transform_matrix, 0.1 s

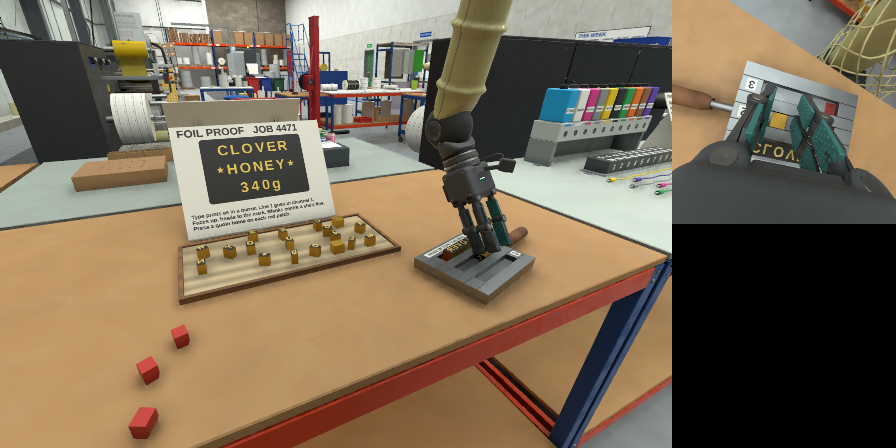R 474 -456 918, -54 -2 -84, -3 100 0, 30. Base. Camera 225 105 1210, 72 -55 -43, -61 -80 0
matrix: -0.842 -0.035 -0.538 0.474 -0.028 0.999 -0.021 -0.456 0.539 -0.003 -0.842 0.918; gripper: 0.030
base: 0.000 0.000 0.000

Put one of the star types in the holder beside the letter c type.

matrix: -0.842 -0.035 -0.538 0.473 -0.028 0.999 -0.021 -0.456 0.539 -0.002 -0.843 0.913
